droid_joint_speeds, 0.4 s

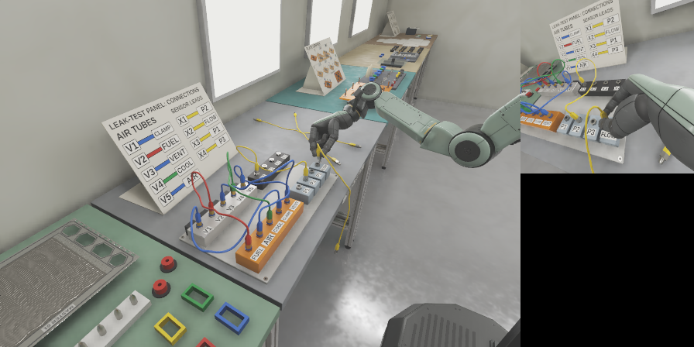R joints 22 22 83 49 -87 5, 663 -4 943, -14 77 -63, 98 2 -20, 0, tips 20 42 148, 22 67 150, 9 54 75, -14 52 67. Torso joints 692. Base. Camera 373 808 1410, 45 -70 -55, -85 -53 -2

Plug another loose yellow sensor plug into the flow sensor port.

[0.00, 0.00, 0.00, 0.00, 0.00, 0.00, 1.00, 0.000, 0.000, 0.000, 0.000, 0.000, 0.000, 0.000, 0.000, 0.000, 0.000, 0.000, 0.000, 0.000, 0.000, 0.000, 0.000]
